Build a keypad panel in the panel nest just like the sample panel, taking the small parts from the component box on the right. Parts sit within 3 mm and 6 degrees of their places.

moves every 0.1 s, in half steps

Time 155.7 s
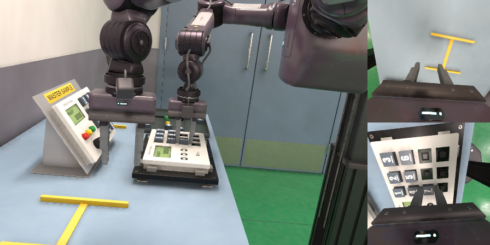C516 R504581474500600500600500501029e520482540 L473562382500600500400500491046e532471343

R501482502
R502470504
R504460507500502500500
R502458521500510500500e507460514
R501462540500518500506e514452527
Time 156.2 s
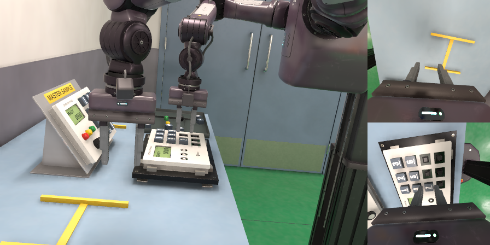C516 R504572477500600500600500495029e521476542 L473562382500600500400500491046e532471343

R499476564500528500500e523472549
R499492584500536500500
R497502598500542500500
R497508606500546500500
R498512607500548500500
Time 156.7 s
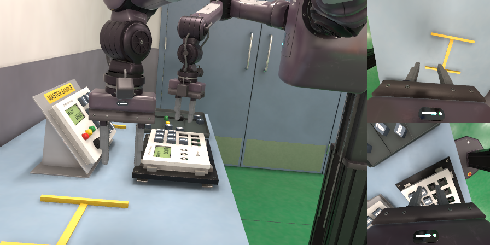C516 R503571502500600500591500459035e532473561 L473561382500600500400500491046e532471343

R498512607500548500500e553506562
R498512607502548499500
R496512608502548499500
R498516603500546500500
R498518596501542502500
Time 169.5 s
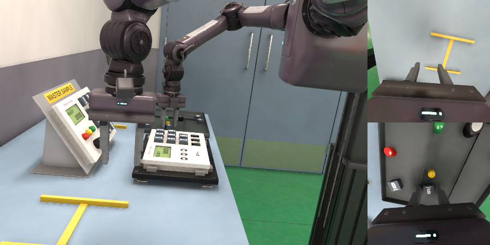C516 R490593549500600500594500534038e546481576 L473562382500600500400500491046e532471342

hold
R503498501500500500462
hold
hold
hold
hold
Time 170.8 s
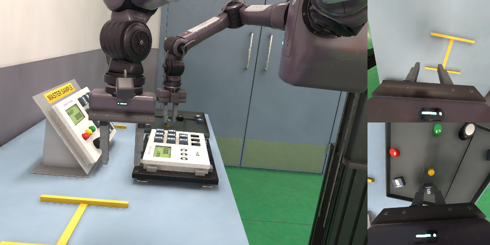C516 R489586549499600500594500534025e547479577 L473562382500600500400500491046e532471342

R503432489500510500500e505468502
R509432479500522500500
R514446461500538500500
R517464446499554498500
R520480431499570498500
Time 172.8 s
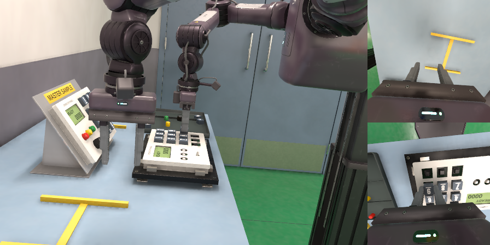C516 R504577494500600500501500400025e528480557 L473562382500600500400500491046e532471343

hold
hold
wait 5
R504500503500502500500
R502504504
R502508504
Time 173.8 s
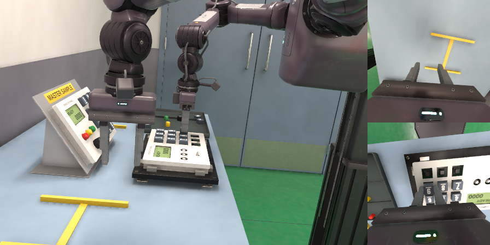C516 R504578494500600500500500400025e528480557 L473562382500600500400500491046e532471343

R504510503
R503510501
R503510501
R503510501498500501500
R503510501
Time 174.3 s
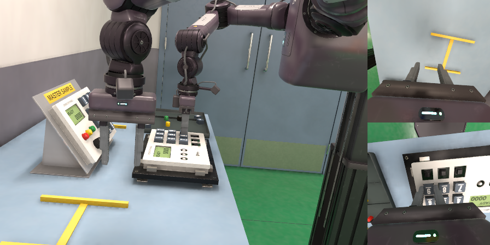C516 R504581494500600500500500400025e528482557 L473562382500600500400500491046e532471343

R501510502
R501516502
R503520501
R503522501
R501500502
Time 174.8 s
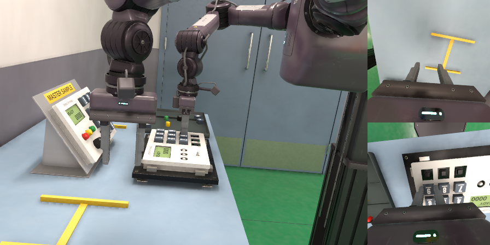C516 R504581494500600500500500400025e528482557 L474561382500600500400500491046e531470343

hold
hold
hold
hold
hold
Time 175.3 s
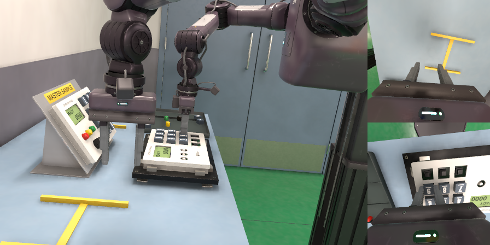C516 R503581494500600500501500400025e528482557 L473562382500600500400500491046e532471343

R503500501500500500510
R503500501500500500505
hold
hold
hold
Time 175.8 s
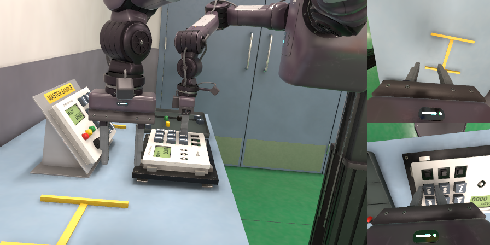C516 R504581494500600500501500400030e528482557 L473562382500600500400500491046e532471343

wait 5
R504498503
hold
hold
R501492502
R501484502
R504470503
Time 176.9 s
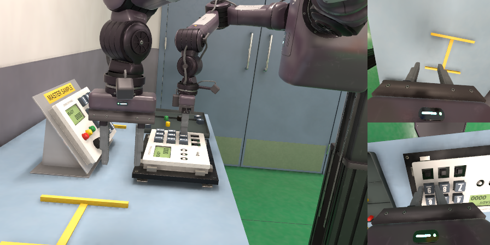C516 R504580494500600500501500400030e528481557 L473562382500600500400500491046e532471343

R505458506500494500500
R507456517501482502500
R509460529500468500505
R511474546500448500500e528472535
R513488559498432501500e536476538
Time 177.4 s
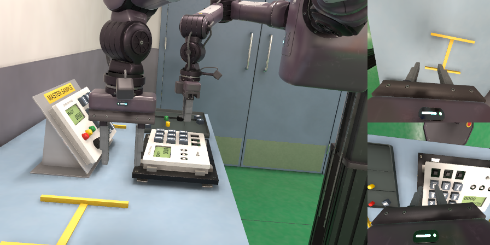C516 R505570500500600500525500403030e533475563 L473562382500600500400500491046e532470343

R517500568500422500500e541484544
R519504571500416500500e547490546
R518504572500414500500e547490543
R518506572500412500500e547492538
R518506572500412500500e552492538
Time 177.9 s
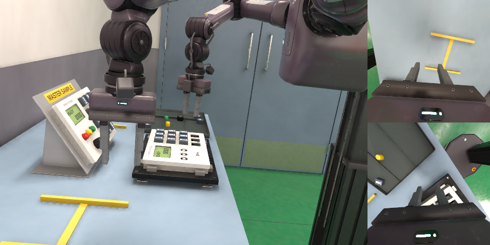C516 R509570519500600499587500450035e547471576 L473561382500600500400500491046e532470343

R518508574500414500500e551494532
R518506574500412500500
R517504572500412500500
R517506572500412500500e552516527
R517506575501412502500
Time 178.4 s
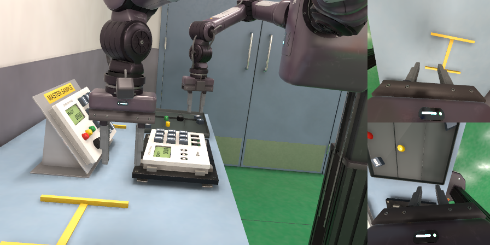C516 R514572539501600499595500530035e563472585 L473561382500600500400500491046e532470343

R518506574501414502500
R517506572500414500500
R518506572500412500500e545518513
R517506570500412500500
R517506572501412502500
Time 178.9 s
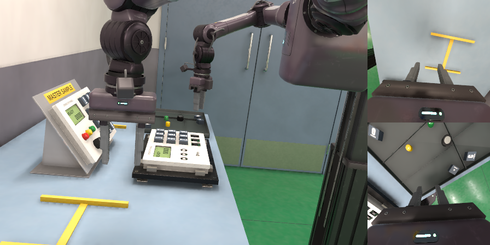C516 R519574559501600499543500590035e578476590 L473561382500600500400500491046e531470343

R517506572501414502500
R518508569500416500500
R516512564500422500500
R512520553501436502500
R511530537503452501500e505514502
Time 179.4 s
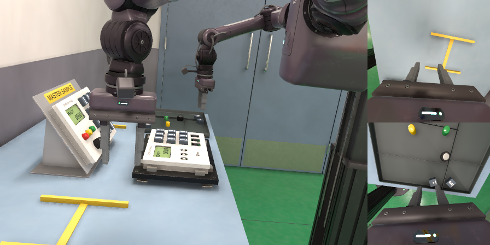C516 R523578577501600500471501596035e588479591 L473561382500600500400500491046e531470343

R507534521502470499500e492514502
R505532509500486500500
R501524502
R502516499
R502506499
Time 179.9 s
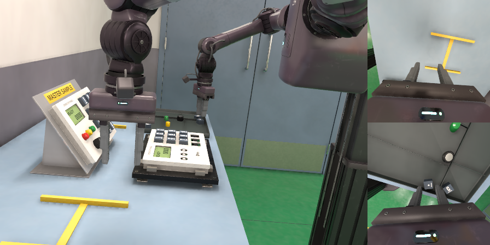C516 R523586580501600500457500590035e587481591 L473561382500600500400500491046e532471343

hold
hold
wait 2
R501498497
R500498496
hold
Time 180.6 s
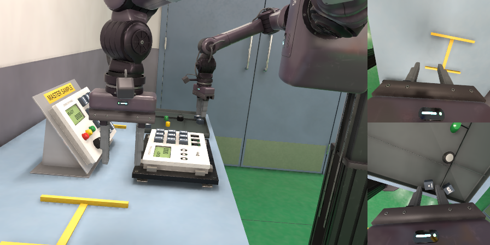C516 R523586580501600500458500591035e587481591 L473561382500600500400500491046e532471343

hold
hold
R501506497500498500503
R498514496500496500500
R498520496500496500500
R499522498499496503500
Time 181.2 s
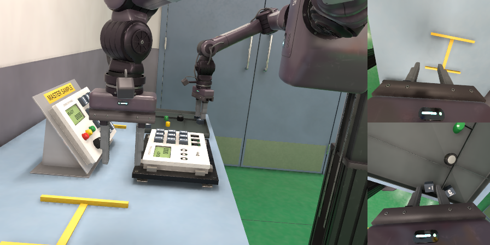C516 R522589579501600500456500590038e585481591 L473561382500600500400500491046e532471343

R500520500
R502516499500500500500
R502508499
hold
hold
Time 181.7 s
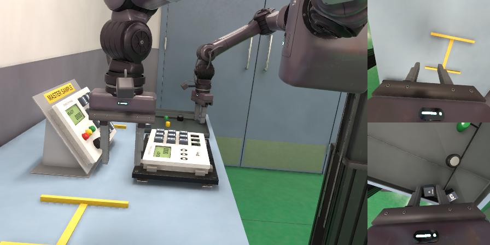C516 R522593579500600500455500589038e583482591 L473561382500600500400500491046e532471343

R502498499500500500462
hold
hold
hold
hold
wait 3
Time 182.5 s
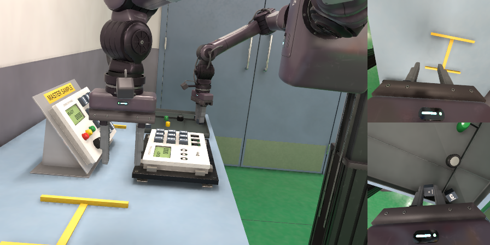C516 R522593579500600500455500589025e583482591 L473561382500600500400500491046e532471343

R502490499
R502478499
R502458499
R503440496
R502432487500506500500
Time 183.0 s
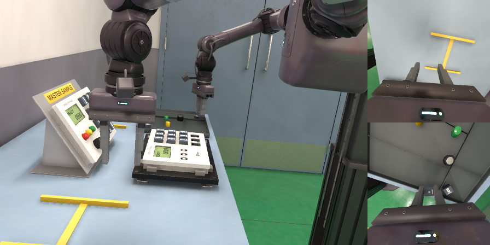C516 R522582579500600500455500590025e587481591 L473561382500600500400500491046e532471343

R499432473500516500500
R497446452500528500500
R498462431500538500500
R495480412499548498500
R494492399499556498500
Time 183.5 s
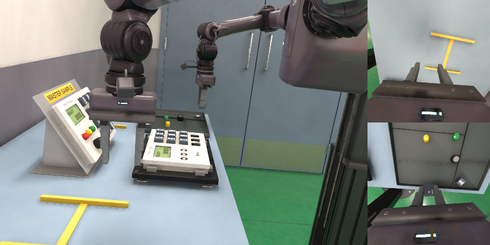C516 R521572561500600500489500599025e585479591 L473561382500600500400500491046e532471343

R494498395500558500500
R493498393500560500500
R495498392500562500500
R495498392500560500500e406492468
R493498393500560500500e405492462
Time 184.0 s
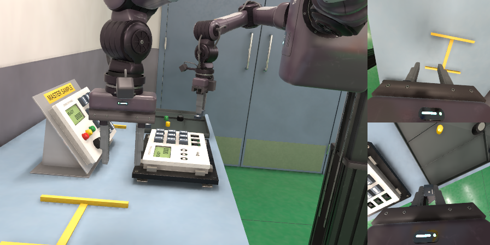C516 R518571531500600501543499590025e564478586 L473561382500600500400500491046e531470343

R494498395498562501500e406496450
R494498395498562501500e409490444
R493496393499562503500e406486429
R496498394500560500500e409486417
R496498394500560500500e418492417
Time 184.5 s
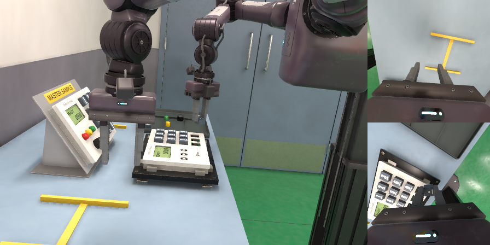C516 R516571502500600501585499552025e538474569 L473562382500600500400500491046e532471343

R493498395500562500500e427492407
R494500399498560501500e439492410
R497508413498552501500e455506422
R497514429500542500500
R497520452500528500500
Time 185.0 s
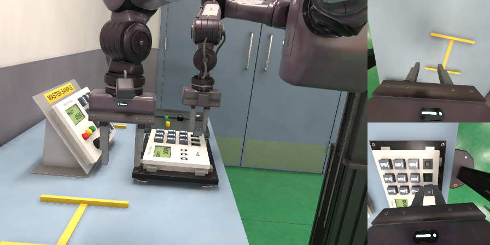C516 R513573478501600501600499507025e522475546 L473562382500600500400500491046e532471343

R501522472498518501500
R502518490
R502512499
R503506501
hold
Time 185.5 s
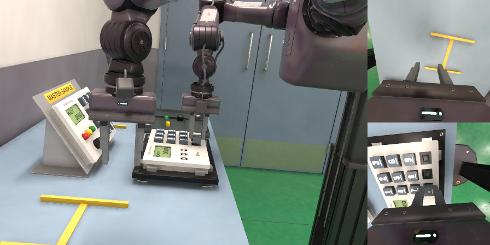C516 R513577475500600500600500501025e521479542 L473561382500600500400500491046e532470343

hold
hold
hold
R502498504
R503500505
R502500504
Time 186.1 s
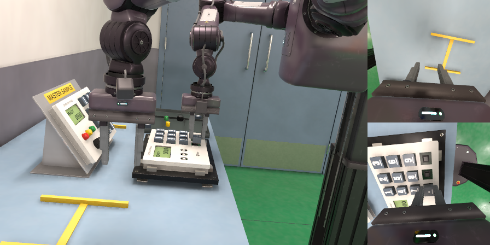C516 R513577476500600500600500501025e521479542 L473562382500600500400500491046e532470343

hold
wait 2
R503500501500502500500
R503504501
R503508501
R503510501
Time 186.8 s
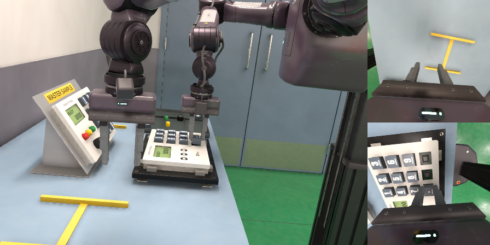C516 R513579475500600500600500501025e521480542 L473562382500600500400500491046e532470343

R503510501
R504510503
R504510503
R504514503
R504520503
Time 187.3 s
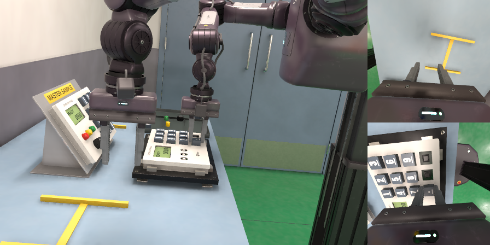C516 R513580475500600500600500501025e521481542 L473561382500600500400500491046e531470343

R504520503
R504518503
R504522503
R501500502500500500500
hold
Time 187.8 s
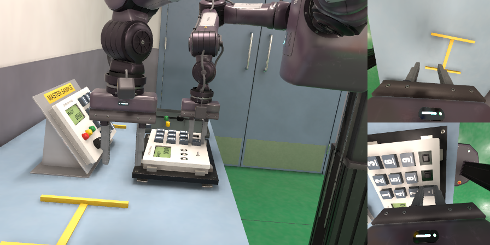C516 R513581475500600500600500501025e521482542 L473562382500600500400500491046e531470343

hold
R504500503
hold
hold
R505500504502500499510
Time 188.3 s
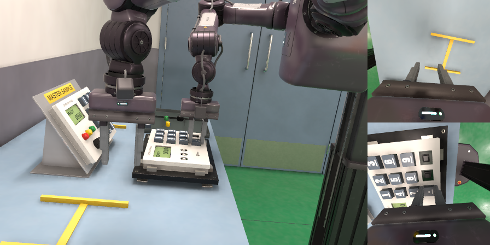C516 R513581475500600500600500501025e521482542 L473562382500600500400500491046e532470343

R505500504502502499504
hold
R504500503500500500500
hold
hold
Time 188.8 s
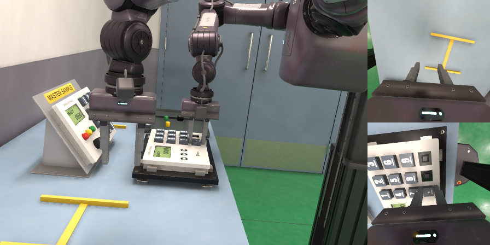C516 R513581475500600500600500500029e521482542 L473561382500600500400500491046e532470343

hold
hold
hold
R504492503
R502482504
R500470504
